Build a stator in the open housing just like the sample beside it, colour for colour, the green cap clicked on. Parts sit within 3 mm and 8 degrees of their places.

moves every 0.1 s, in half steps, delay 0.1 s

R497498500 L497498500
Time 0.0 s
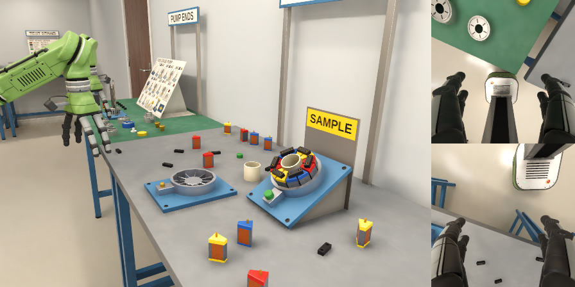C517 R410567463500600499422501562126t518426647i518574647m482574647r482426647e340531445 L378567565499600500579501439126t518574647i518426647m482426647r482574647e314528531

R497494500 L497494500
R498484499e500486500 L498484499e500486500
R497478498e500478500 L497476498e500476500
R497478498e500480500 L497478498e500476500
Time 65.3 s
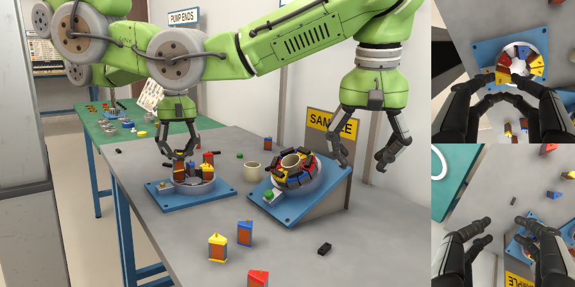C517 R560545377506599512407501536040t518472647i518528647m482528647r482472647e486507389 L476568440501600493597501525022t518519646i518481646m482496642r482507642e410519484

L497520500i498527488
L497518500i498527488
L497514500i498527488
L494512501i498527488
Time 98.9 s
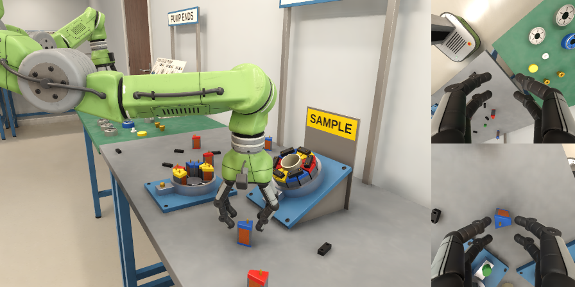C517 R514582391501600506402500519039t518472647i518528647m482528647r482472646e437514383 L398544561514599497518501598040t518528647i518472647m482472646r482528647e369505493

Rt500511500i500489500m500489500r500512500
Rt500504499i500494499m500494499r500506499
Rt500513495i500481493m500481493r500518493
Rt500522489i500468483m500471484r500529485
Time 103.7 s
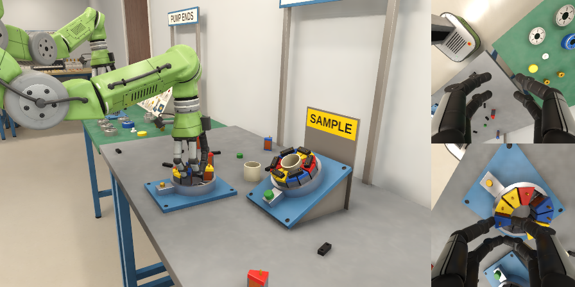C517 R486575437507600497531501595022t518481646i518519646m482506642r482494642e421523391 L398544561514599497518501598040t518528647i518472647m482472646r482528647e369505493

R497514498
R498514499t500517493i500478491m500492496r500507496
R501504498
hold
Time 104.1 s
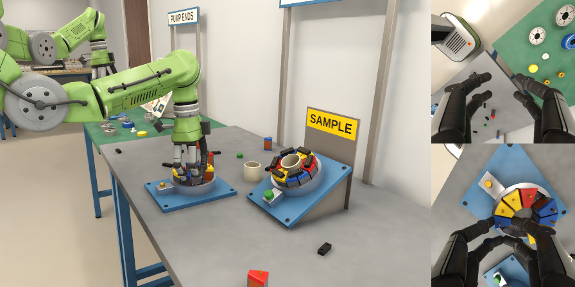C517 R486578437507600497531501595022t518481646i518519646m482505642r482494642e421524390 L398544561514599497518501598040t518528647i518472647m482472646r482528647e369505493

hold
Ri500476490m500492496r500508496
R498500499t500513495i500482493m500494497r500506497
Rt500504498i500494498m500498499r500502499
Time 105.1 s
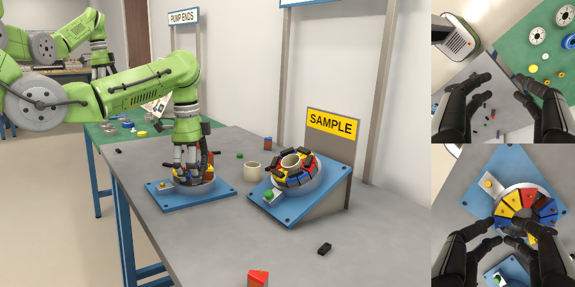C517 R486578437507600497531501595030t518477647i518523646m482509642r482490642e421524390 L398544561514599497518501598040t518528647i518472647m482472646r482528647e369505493

Rt500497500i500503500m500515504r500486504
Rm500511503r500490503
R500496497m500507502r500494502
R499478494
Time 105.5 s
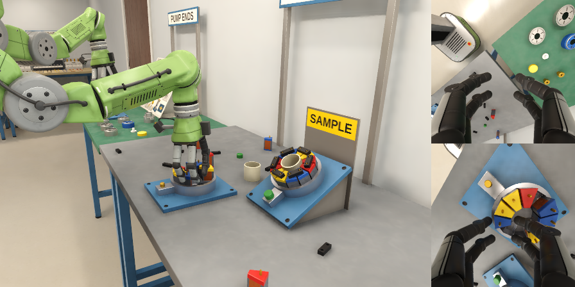C517 R486578437507600497531501595037t518474647i518527646m482524646r482476646e421524390 L398544561514599497518501598040t518528647i518472647m482472646r482528647e369505493

R502460487t500502500i500498500m500500501r500499501
R513454465500500503500t500503499i500496499m500495499r500504499
R523460440503502507500t500501500i500499500m500499500r500501500
R535474417504504512500i500499500
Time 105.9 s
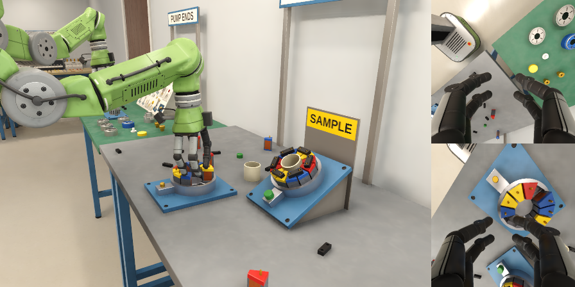C517 R488570432506600498531500595032t518476646i518524646m482523646r482477646e421522390 L398544562514599497518501598040t518528647i518472647m482472646r482528647e369505493

R543490401504506515500
R547500391504508515500
R548504387504508515500e539478486
R542506385504508512500
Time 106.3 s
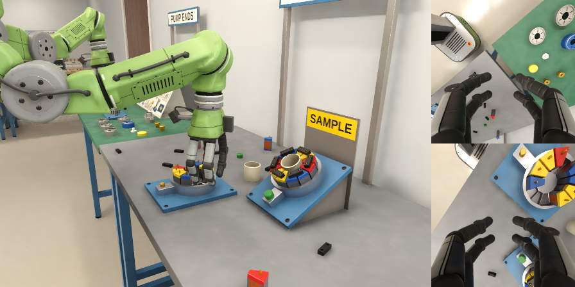C517 R498569409494600502536500593033t518475647i518524646m482524647r482476646e428518387 L398544561514599497518501598040t518528647i518472647m482472646r482528647e369505493

R535506385501508508500
R530508384499506502500
R533512384496506495500
R534512382494504491500
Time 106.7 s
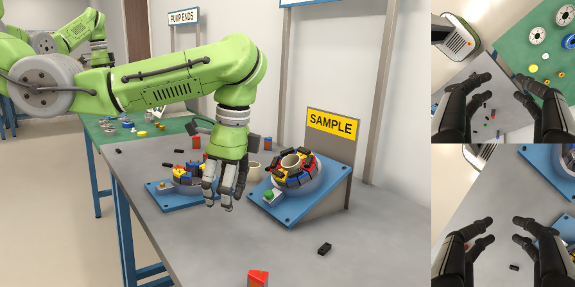C517 R506571385491600504540500591033t518475647i518524646m482524647r482476646e434516382 L398544561514599497518501598040t518528647i518472647m482472646r482528647e369505493

R536508383492504487500
R537504392492504484500
R538498402492502484500
R534496414492502487500
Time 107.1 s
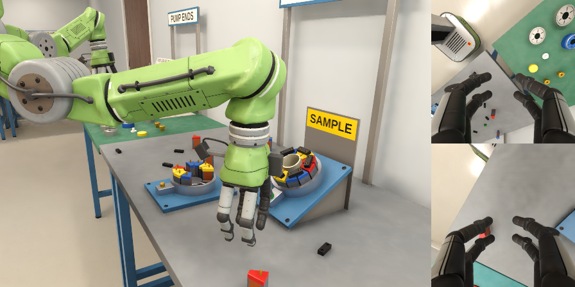C517 R513572365499600501543500590033t518475647i518524646m482524647r482476646e436517378 L398544561514599497518501598040t518528647i518472647m482472646r482528647e369505493

R529496428494502491500
R520506451495500494500e515494486
R512512469
R503510485
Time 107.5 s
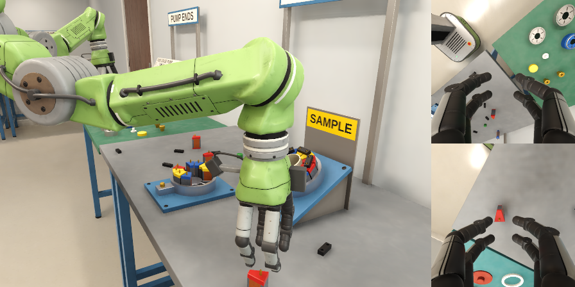C517 R519573352504600497543501590033t518475647i518524646m482524647r482476646e441516373 L398544561514599497518501598040t518528647i518472647m482472646r482528647e369505493

R501502496
hold
hold
hold
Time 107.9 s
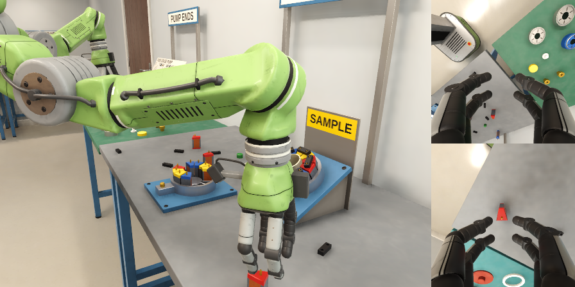C517 R520573351505600497543501590033t518475647i518524646m482524647r482476646e441517373 L398544561514599497518501598040t518528647i518472647m482472646r482528647e369505493

hold
R498510499
R497520498
R494528498
R494532498
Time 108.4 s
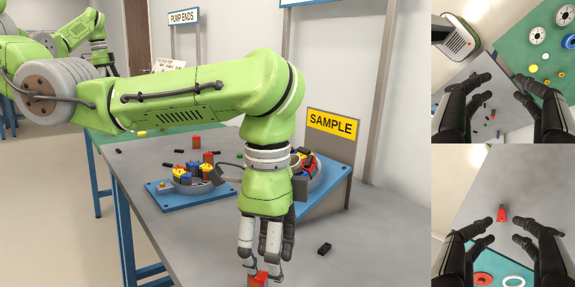C517 R519576351505600497543501590033t518475647i518524646m482524647r482476646e441518373 L398544561514599497518501598040t518528647i518472647m482472646r482528647e369505493

R496528499
R497518500
R498508499
Rt500503500i500498500m500497500r500502500
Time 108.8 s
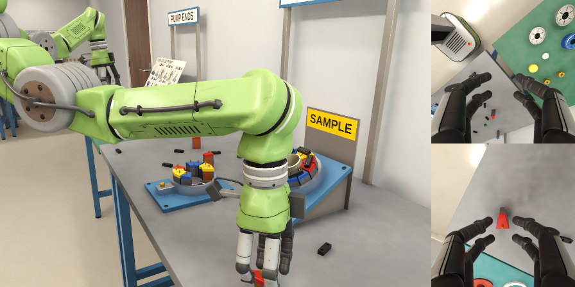C517 R519581351505600497543501590033t518475647i518524646m482524647r482476646e441519373 L398544561514599497518501598040t518528647i518472647m482472646r482528647e369505493

Rt500508500i500493500m500492500r500508500
Rt500512500i500489500m500488500r500511500
Rt500511500i500489500m500490500r500510500
Rt500508497i500489496m500488496r500511496
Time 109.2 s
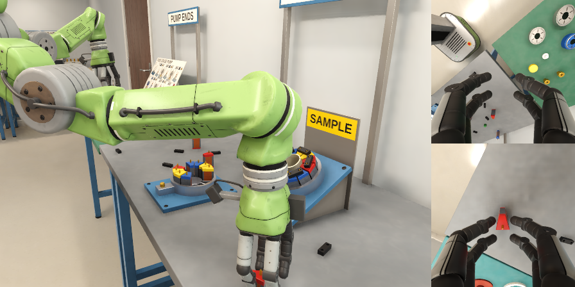C517 R519582351505600497543501590016t518484647i518517646m482516647r482484647e441520373 L398544561514599497518501598040t518528647i518472647m482472646r482528647e369505493

Rt500515492i500477489m500477488r500522489
Rt500520489i500472484m500474485r500526485
Rt500519490i500474486m500481489r500519489
R499496502t500520490i500471484m500479488r500521488
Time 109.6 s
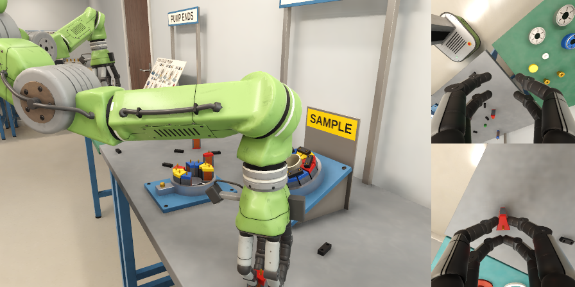C517 R519582351505600497543501590010t518487645i518513645m482505642r482494642e441520373 L398544561514599497518501598040t518528647i518472647m482472646r482528647e369505493

R496486509t500521489i500470483m500478487r500522487
R492478521t500524488i500467481m500475485r500525485
R484474543500502500500t500524487m500475484r500526484
R479474564500506500500t500525486i500465479m500474483r500527483
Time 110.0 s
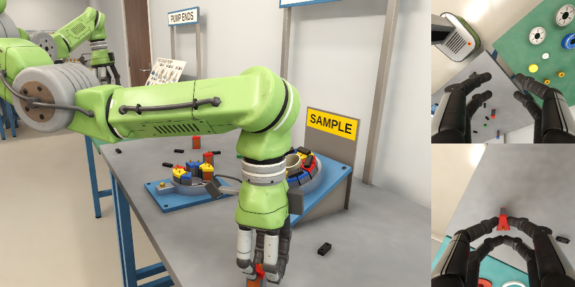C517 R518579354505600497543501590009t518488645i518513645m482504642r482495642e438519375 L398544561514599497518501598040t518528647i518472647m482472646r482528647e369505493

R472474588500510500500t500524487i500466480m500474484r500526484
R468474605500512500500m500475484
R465476612500514500500t500523488i500467481r500525485
R466478613502516501500
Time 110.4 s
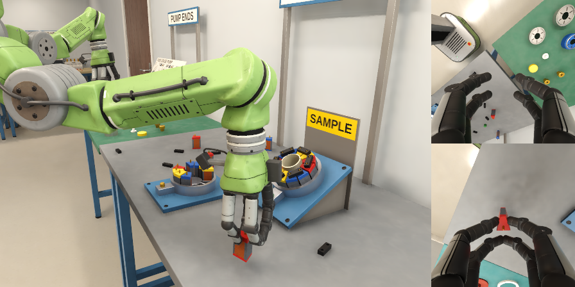C517 R512574373505600496549501587009t518488645i518513645m482505642r482495642e430521381 L398544561514599497518501598040t518528647i518472647m482472646r482528647e369505493

R468478615502518501500i500467482m500476485r500524485
R471478617503520500500e487494522
R468478617503520500500
R467478616502518501500t500522489i500468482m500477486r500523486
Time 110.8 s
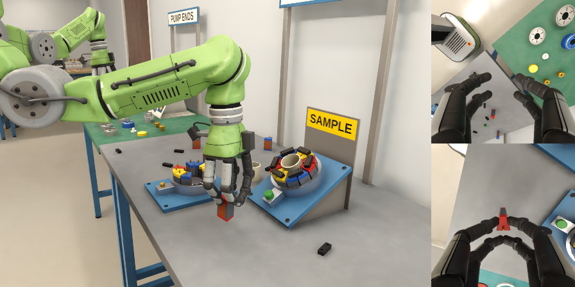C517 R506570397505600495561501580009t518488645i518513645m482505642r482495642e426520386 L398544561514599497518501598040t518528647i518472647m482472646r482528647e369505493

R468476615502518501500i500469482
R470474611502516501500i500469483
R470472611502514501500t500521489m500478487r500523487
R470478608502512501500
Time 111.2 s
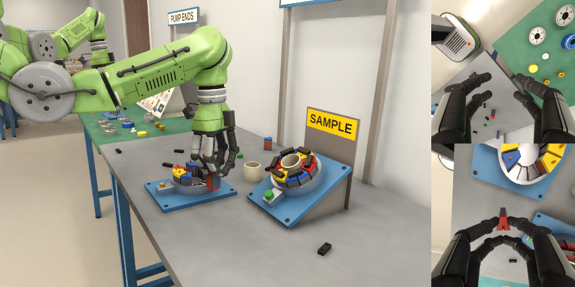C517 R499565421504600494570501572009t518488646i518513645m482505642r482495642e428519392 L398544561514599497518501598040t518528647i518472647m482472646r482528647e369505493

R475500588503508500500i500470483r500522487
R480524559503506500500
R488534531t500520490i500471484m500479488r500521488
R496532509
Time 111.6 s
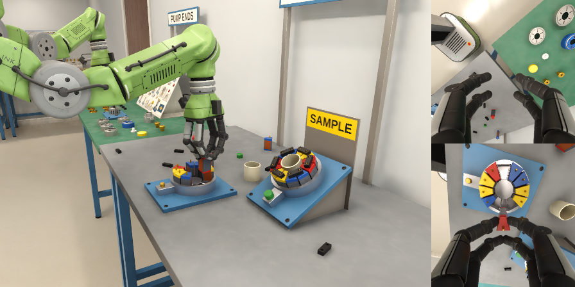C517 R494566437504600494574501567009t518488645i518513645m482505643r482495643e429521396 L398544562514599497518501598040t518528647i518472647m482472646r482528647e369505493

R498520499
Ri500471485
R500498497502500501500m500480488r500520488
Ri500472485
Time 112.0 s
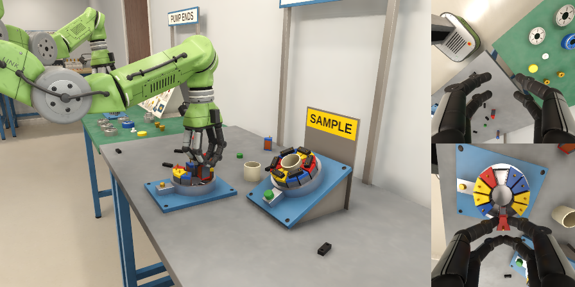C517 R494570438504600495574501567009t518488646i518513645m482505643r482495643e429522396 L398544561514599497518501598040t518528647i518472647m482472646r482528647e369505493

hold
hold
R500498497
R501500496500498497500
R500502497
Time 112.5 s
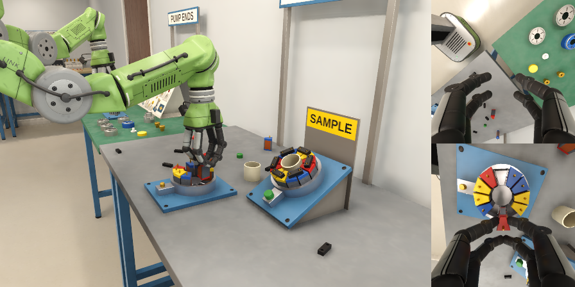C517 R494570438504600495574501568009t518488646i518513645m482505643r482495643e429522396 L398544561514599497518501598040t518528647i518472647m482472646r482528647e369505493

R497504498
R500508497
R500512497
R501510496500500500500
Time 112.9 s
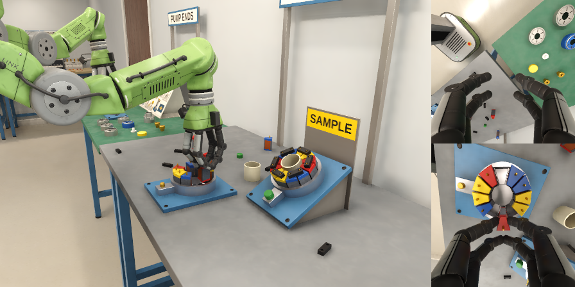C517 R494572437504600494573500568009t518488646i518513645m482505643r482495643e429523396 L398544561514599497518501598040t518528647i518472647m482472646r482528647e369505493

R499510494
R499512494
R500512497
R500512497
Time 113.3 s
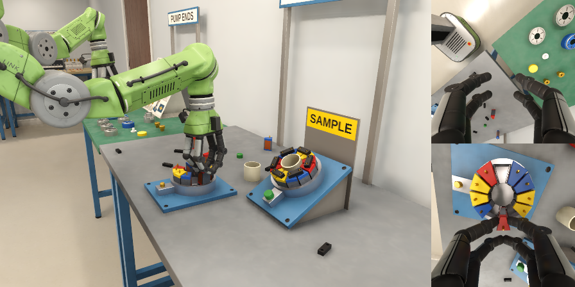C517 R495575437504600494573501568009t518488646i518513645m482505643r482495643e429524395 L398544561514599497518501598040t518528647i518472647m482472646r482528647e369505493

R500514497
R500514497
R500510500
R500506497
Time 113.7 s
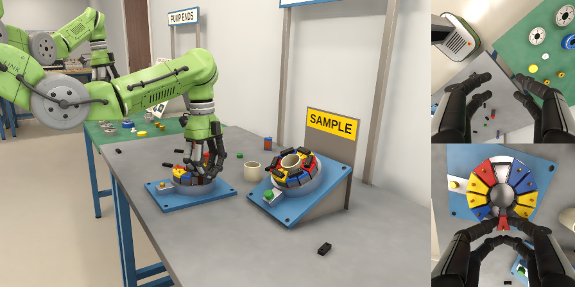C517 R494578437504600494573501568009t518488646i518513645m482505643r482495643e428525395 L398544562514599497518501598040t518528647i518472647m482472646r482528647e369505493

hold
R500500497
Re500492500
hold
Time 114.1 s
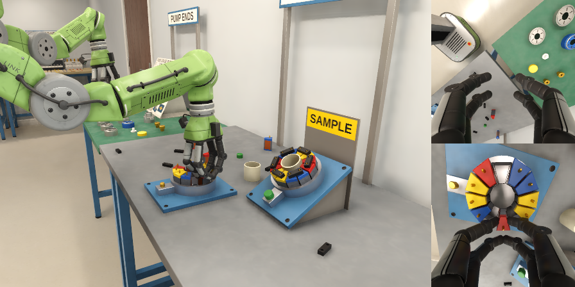C517 R494578437504600494573501568009t518488645i518513645m482505643r482495643e428525395 L398544562514599497518501598040t518528647i518472647m482472646r482528647e369505493

hold
Rt500515494i500478490m500484492r500516492 L519502491500494497500
Rt500505498i500492497m500494497r500506497 L540508484499486494500
Rt500499500i500501500m500501500r500499500 L564516479500474493500
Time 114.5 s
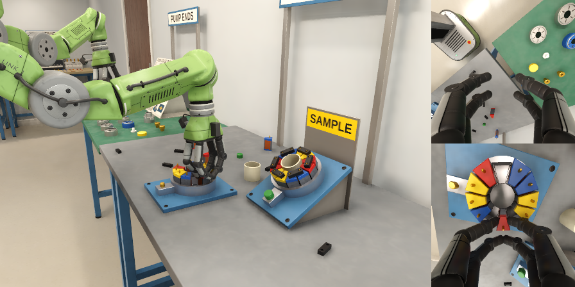C517 R494578437504600494573501568010t518487646i518513645m482505643r482494643e428524395 L402545560516599497514501599040t518528647i518472647m482472646r482528647e369507492

Rm500501500r500499500 L579522475500464490500
Rt500499500i500502500m500501500r500499500 L594528468500452486500
R501498496t500498500i500502500m500502500r500498500 L601532464502444484500
R503480492t500494500i500506500m500508501r500492501 L601532464504438481500
